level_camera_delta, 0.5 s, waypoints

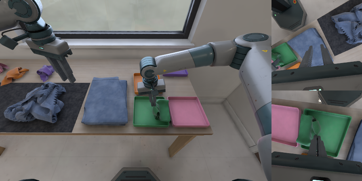R 102 539 369, 19 98 0, -98 19 0, 3. L -289 332 357, 0 100 0, -94 0 34, 30. Base. Head 0 49. Camera 629, 0 75 66, 100 0 0

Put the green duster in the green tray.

R459543498500500485497 L500500500
